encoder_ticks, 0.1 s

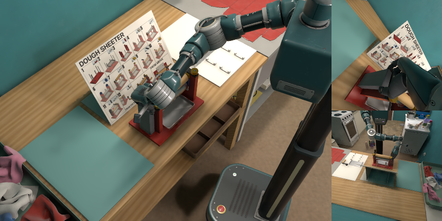R joints 64 -12 -89 73 27 -106 90, 498 181 168, -6 -25 -97, 97 -26 1, 32, tips 16 16 124, 15 79 125, 7 45 63, -10 43 56, -21 42 51. Torso joints 844. Base. Camera 90 884 1220, 25 -55 -80, -91 -42 0
2771,1911,1036,2874,2357,836,3071,32,16,16,124,15,79,125,7,45,63,-10,43,56,-21,42,51,844,0,0,2048

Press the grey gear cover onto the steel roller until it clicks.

2772,1910,1037,2873,2356,836,3070,32,16,15,124,15,80,125,7,45,63,-10,43,56,-21,42,51,844,0,0,2048
